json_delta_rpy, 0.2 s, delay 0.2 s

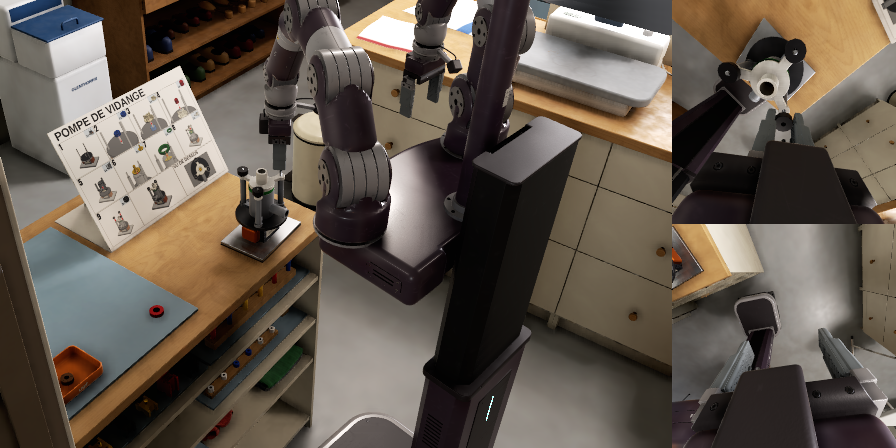R 278 -307 310, 0 0 -100, 0 -100 0, 94. L 446 -19 198, 0 0 -100, 69 -72 0, 24. Base. Camera -576 998 1159, 50 -61 -62, -74 -67 6

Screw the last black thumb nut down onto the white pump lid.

{"left": {"position": {"x": -0.5, "y": -1.0, "z": -1.8}, "grip": 0.00}}
